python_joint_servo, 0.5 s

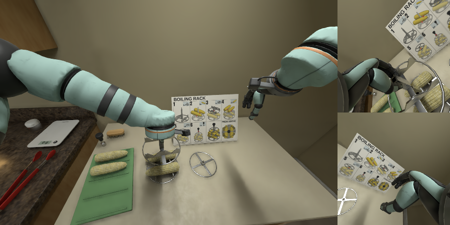R joints 144 97 -115 130 -122 96 -133, 398 -300 1232, 0 0 -100, 94 -34 0, 52, tips 13 7 104, 18 72 105, 3 71 105. L joints 124 34 -106 114 -128 81 -86, 433 -5 1077, 0 0 -100, -99 -13 0, 14, tips 13 -26 105, 21 -52 105, 5 -52 105. Torso joints 303. Base. Camera 118 -9 1447, 80 -7 -60, -8 -100 0
right.servo_j([2.519, 1.696, -2.000, 2.265, -2.128, 1.681, -2.318])
right.gripper.move(0.052)
right.move_thumb(0.013, 0.007, 0.104)
right.move_index(0.018, 0.072, 0.105)
right.move_middle(0.003, 0.071, 0.105)
left.servo_j([2.165, 0.590, -1.846, 1.988, -2.240, 1.411, -1.494])
left.gripper.move(0.014)
left.move_thumb(0.013, -0.026, 0.105)
left.move_index(0.021, -0.052, 0.105)
left.move_middle(0.005, -0.052, 0.105)
torso.move(0.303)
base.move(0.000, 0.000, 0.000)

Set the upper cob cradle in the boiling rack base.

right.move_thumb(0.013, 0.006, 0.105)
right.move_index(0.018, 0.071, 0.105)
right.move_middle(0.003, 0.072, 0.105)
left.servo_j([2.150, 0.579, -1.857, 1.992, -2.263, 1.407, -1.471])
left.gripper.move(0.000)
left.move_thumb(0.015, -0.047, 0.097)
left.move_index(0.018, -0.041, 0.101)
left.move_middle(0.004, -0.042, 0.100)
